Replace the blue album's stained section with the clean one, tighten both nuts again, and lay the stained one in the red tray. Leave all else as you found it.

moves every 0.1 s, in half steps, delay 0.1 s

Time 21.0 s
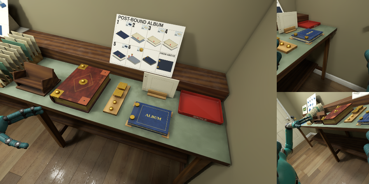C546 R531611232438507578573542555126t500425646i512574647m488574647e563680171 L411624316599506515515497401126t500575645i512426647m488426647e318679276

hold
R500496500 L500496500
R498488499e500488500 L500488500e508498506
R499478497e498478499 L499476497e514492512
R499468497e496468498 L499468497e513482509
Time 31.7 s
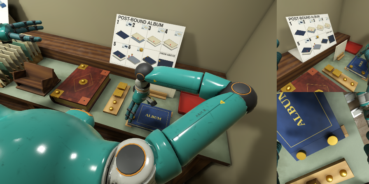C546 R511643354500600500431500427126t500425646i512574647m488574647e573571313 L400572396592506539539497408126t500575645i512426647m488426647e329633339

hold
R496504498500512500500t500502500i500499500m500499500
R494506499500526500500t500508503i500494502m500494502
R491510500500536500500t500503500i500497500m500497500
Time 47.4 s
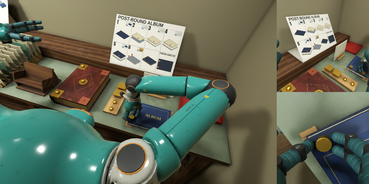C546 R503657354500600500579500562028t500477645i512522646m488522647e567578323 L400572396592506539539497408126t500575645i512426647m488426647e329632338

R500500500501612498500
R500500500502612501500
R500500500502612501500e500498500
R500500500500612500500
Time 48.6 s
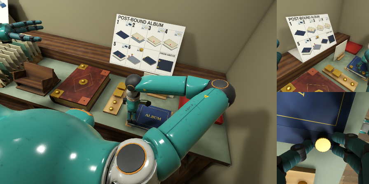C546 R503657354500600500474500403028t500477645i512522646m488522647e568579323 L400572396592506539539497408126t500575645i512426647m488426647e329632338

R500500500500612500500t500505500m500495500
R500500500500612500500t500505500i500495500m500495500
R501500498500604500500t500500499i500495500m500495500e500498500
R501500498500566500500t500502500i500499500m500499500
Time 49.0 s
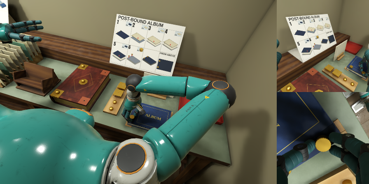C546 R503657354500600499416500445019t500481646i512517646m488517647e568579322 L400572396592506539539497408126t500575645i512426647m488426647e329632338

R500500500500520500500t500506498i500497499m500496498
R500500500500460500500t500512496i500495498m500493497
R499500502500412500500t500514495i500492497m500490496
R499500502500392500500t500513495
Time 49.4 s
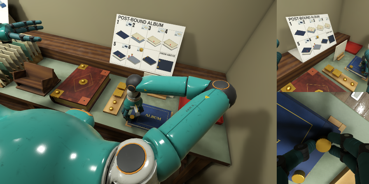C546 R504657354500600499408500460017t500482646i512515647m488516647e568578322 L400572396592506539539497408126t500575645i512426647m488426647e329633338

R497498501500390500500t500513495i500491497m500489496e496496503
R497498501500388500500
R497500501500388500500
R498500499500388500500
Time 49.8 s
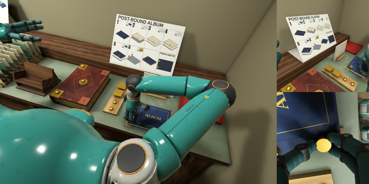C546 R503657354501600500466500406016t500482645i512515646m488515646e567578323 L400572396592506539539498408126t500575645i512426647m488426647e329632338

R498498499498388499500e496494503
R496498498498388499500
R496500498500388500500
R499500497499388502500
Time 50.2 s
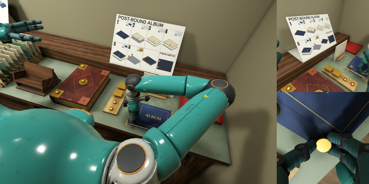C546 R503657354501600500556499417016t500482645i512515646m488515646e567578323 L400572396592506539539497408126t500575645i512426647m488426647e329632338

R499498497497388501500e500494500
R499498497498388499500
R499500497500388500500
R499500497500388500500
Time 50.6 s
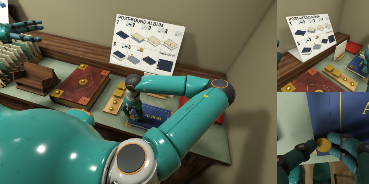C546 R503657354501600500597499476016t500482645i512515646m488515646e567578323 L400572396592506539539497408126t500575645i512426647m488426647e329633338

R499498497500388500500e501494498
R501498498500388500500
R501500498498390499500
R501500498498388499500
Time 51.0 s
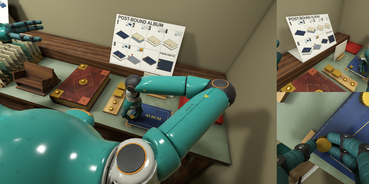C546 R503657354501600501583499555016t500482645i512515646m488515646e567578323 L400572396592506539539497408126t500575645i512426647m488426647e329632338

R501498498497388501500e501494498
R503498499499388502500
R503500499500388500500
R502500501500388500500
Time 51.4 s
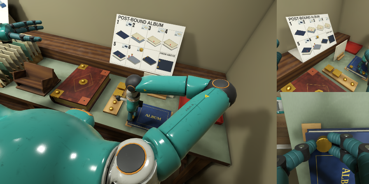C546 R503657353500600500515500599016t500482645i512515646m488516646e568577322 L400572396592506539539497408126t500575645i512426647m488426647e329633338

R502498501498388499500e497496501
R502498501500388500500
R502500501500396500500
R500500500500436500500
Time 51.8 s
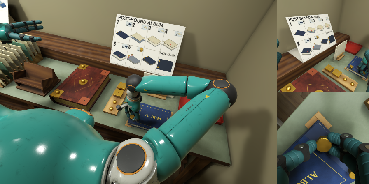C546 R503657353500600500437500578016t500482645i512515646m488516646e568577322 L400572396592506539539498408126t500575645i512426647m488426647e329632338

R500498500500476500500
hold
hold
Rt500510496i500493497m500492497
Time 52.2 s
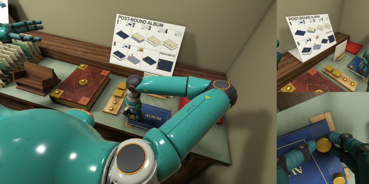C546 R503657353500600500417500556016t500482645i512515646m488516646e568578322 L400572396592506539539497408126t500575645i512426647m488426647e329632338

R500500500500506500500t500503499i500498499m500497499
R500500500500544500500t500499500i500501500m500501500e496494503
R500500500500586500500t500498500i500502500m500502500
R500500500500606500500t500497500i500503500m500503500
R500500500500612500500t500496500i500504500m500504500
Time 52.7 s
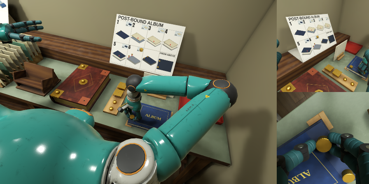C546 R503657353500600500439500579019t500481646i512516646m488518647e568577322 L400572396592506539539497408126t500575645i512426647m488426647e329633338

R498500499500612500500i500504500e496496503
R498500499500612500500t500499500
R498498499501612498500i500503500
R500500500501612498500t500500499
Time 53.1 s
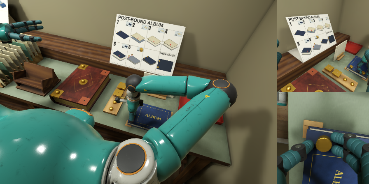C546 R503657353500600500518500598026t500477646i512520647m488521647e567577322 L400572396592506539539498408126t500575645i512426647m488426647e329632338

R499500502502612501500t500499500e499498502
R499500502502610501500t500499500
R500500500500612500500
R500500500500612500500e497500501
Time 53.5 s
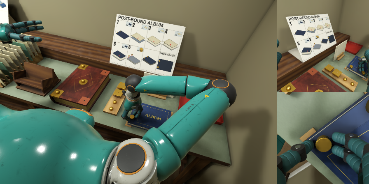C546 R503657354501600500585499553028t500477645i512522647m488521647e567577323 L400572396592507539539497408126t500575645i512426647m488426647e329633338

R499500502500612500500
R499500502501612498500
R500502500500612500500e499500502
R502500501502612501500
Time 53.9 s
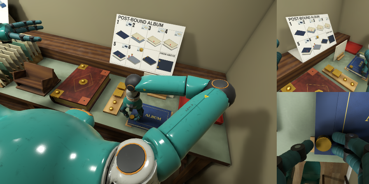C546 R503657354501600499596499473028t500477645i512522647m488521647e567578323 L400572396592506539539497408126t500575645i512426647m488426647e329632338

R502498501503610499500
R500500500501610498500
R500500500500612500500e497498501
R502500501500612500500
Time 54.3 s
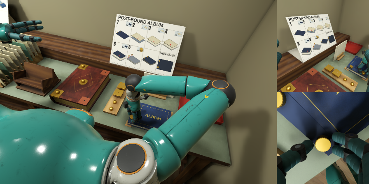C546 R503657354501600500545499411028t500477645i512522647m488521647e567578323 L400572396592506539539497408126t500575645i512426647m488426647e329632338

R502500501502612501500
R501502498502612501500t500504500i500496500m500495500e501500498
R500500500500612500500t500505500i500495500m500494500
R500498500500612500500
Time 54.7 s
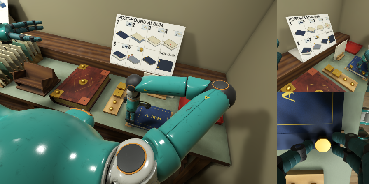C546 R503657354500600500455500411025t500478645i512521647m488520647e567578322 L400572396592506539539497408126t500575645i512426647m488426647e329632338

R501500498500612500500t500505500i500495500m500494500e501500498
R501500498500604500500t500499500i500495500
R500500500500566500500t500501500i500498500m500498499
R500500500500518500500t500506498i500498499m500495498
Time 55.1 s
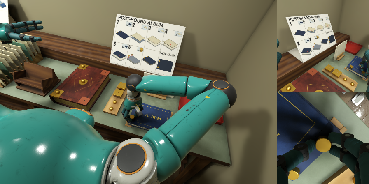C546 R503657354500600499408500462019t500481646i512516647m488516648e568578322 L400572396592506539539497408126t500575645i512426647m488426647e329632338

R502500501500460500500t500512496i500496498m500492496
R500500500500414500500t500511496m500492497e499496502
R499500502500392500500i500495498m500491497
R497498501500388500500i500495498
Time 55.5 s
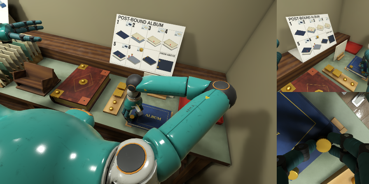C546 R504657354500600499418500443016t500482645i512515646m488516647e568578322 L400572396592506539539497408126t500575645i512426647m488426647e329633338

R497498501500388500500t500510496i500494498
R498500499500388500500t500511496i500493498m500490497e496494503
R498500499498388499500t500513495m500489496
R498498499498388499500i500492497m500488496
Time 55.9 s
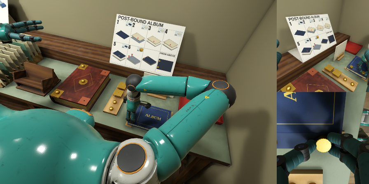C546 R503657354501600500497500400016t500482645i512515646m488515647e567578323 L400572396592506539539497408126t500575645i512426647m488426647e329633338

R498498499500388500500
R498500499499390502500e498498499
R498500499500388500500
R498498499500388500500
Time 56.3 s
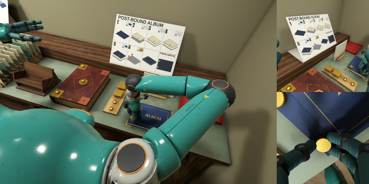C546 R503657354501600500564499423016t500482645i512514646m488515647e567578323 L400572396592506539539498408126t500575645i512426647m488426647e329632338

R499500497498388499500
R499500497498388499500e500496500
R499498497500388500500
R499498497499388502500
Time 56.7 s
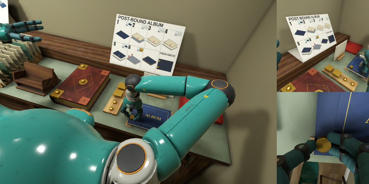C546 R503657354501600500600499507016t500482645i512514646m488515647e567578323 L400572396592506539539497408126t500575645i512426647m488426647e329632338

R501500498497390501500
R501500498498390499500e500494500
R501498498500388500500
R501498498500388500500
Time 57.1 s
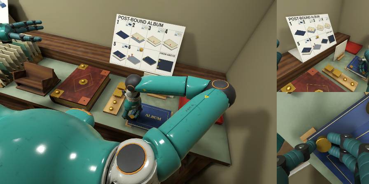C546 R503657354501600500570500571015t500482645i512515646m488515647e567578323 L400572396592506539539497408126t500575645i512426647m488426647e329632338

R503500499500388500500
R503500499500388500500e501496498
R503498499498388499500
R502498501498388499500
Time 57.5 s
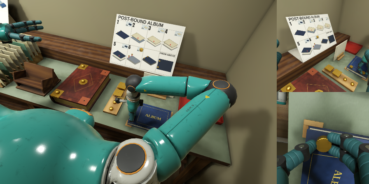C546 R503657353500600501484499599015t500482645i512515646m488515647e568577322 L400572396592506539539497408126t500575645i512426647m488426647e329633338

R502500501498390499500
R502500501500396500500e500496500
R500500500500434500500
R500498500500476500500t500511496i500494498m500489496
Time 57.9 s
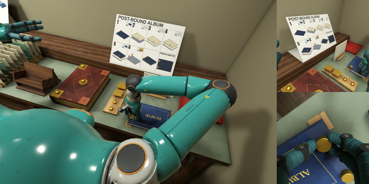C546 R503657353500600500424500565015t500482645i512515646m488515647e568577322 L400572396592506539539497408126t500575645i512426647m488426647e329633338

Rt500510496i500495498m500490496
Rt500509497i500496499
R500500500t500507497i500497499m500493497
Rt500502499i500499499m500497499
R500500500500506500500t500499500i500501500m500501500
R500500500500544500500t500498500i500502500m500502500
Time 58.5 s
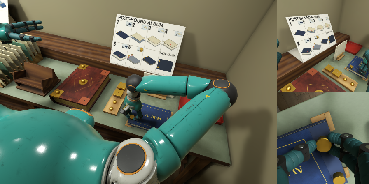C546 R503657353500600500417500556017t500482645i512515646m488516647e568577322 L400572396592506539539497408126t500575645i512426647m488426647e329633339

R500500500500586500500t500497500i500503500m500503500
R500500500500606500500t500496500i500504500m500504500e498498499
R500500500500610500500t500496500i500505500m500505500
R498500499502612501500t500498500
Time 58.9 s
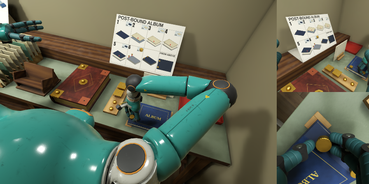C546 R503657354500600500466500594024t500478646i512519646m488520647e567577322 L400572396592506539539498408126t500575645i512426647m488426647e329632338

R498502499500612500500m500502499e501502503
R500498500500612500500
R500500500500612500500
R500500500502612501500e497498501
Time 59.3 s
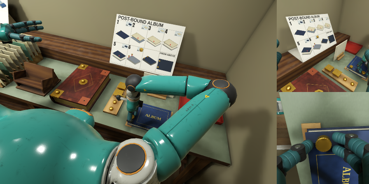C546 R503657353500600500538500593029t500476646i512522646m488522647e567577322 L400572396592507539539497408126t500575645i512426647m488426647e329633338

R497500501503612499500
R499500502501612498500
R500500500500610500500e499500502
R500500500502612501500
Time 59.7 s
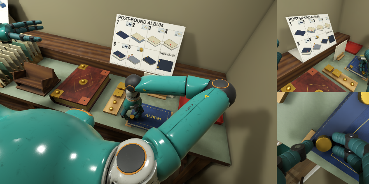C546 R503657354501600500594499534029t500476646i512522646m488522646e567578323 L400572396592506539539497408126t500575645i512426647m488426647e329633338

R499500502502612501500
R499500502500612500500e500498500
R500500500500610500500
R500500500500610500500
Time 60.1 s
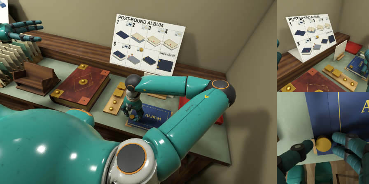C546 R503657354501600500589499453029t500476646i512522646m488522646e567578323 L400572396592506539539498408126t500575645i512426647m488426647e329632338

R502500501500612500500e500500500
R502500501500612500500
R502500501501612498500
R500500500501612498500e500498500
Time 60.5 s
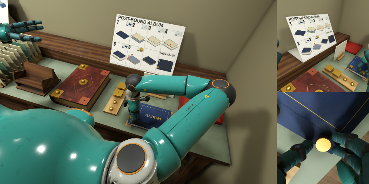C546 R503657354501600499516499401029t500476646i512522646m488522646e567578323 L400572396592506539539497408126t500575645i512426647m488426647e329633338

R500500500502612501500t500504500i500497500m500497500
R500500500502612501500t500505500i500490500m500490500
R501502498500612500500t500505500e500500500
R501500498500612500500t500505500i500496500m500496500
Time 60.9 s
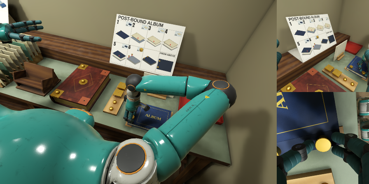C546 R503657354500600500446500416024t500479646i512520646m488520646e568578322 L400572396592506539539497408126t500575645i512426647m488426647e329632338

R501498498500604500500t500502500
R500500500500566500500t500507498i500498499m500497499
R500500500500518500500t500511496i500494498m500492497
R500500500500460500500t500514494i500491497m500489496
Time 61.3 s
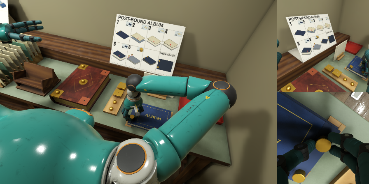C546 R504657354500600499404500471018t500481646i512515646m488516647e568578322 L400572396592506539539497408126t500575645i512426647m488426647e329632338

R499500502500414500500e499494502
R499500502500392500500i500490496m500489496
R498498499500388500500t500513495
R498498499500388500500
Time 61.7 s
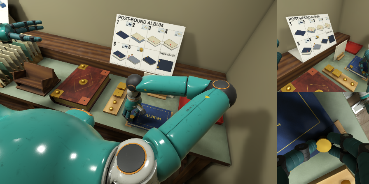C546 R504657354500600499431500427016t500482645i512515646m488515646e568578322 L400572396592506539539497408126t500575645i512426647m488426647e329633338

R498500499498388499500i500491497e496494503
R498498499498388499500
R498498499500388500500
R498500499500388500500
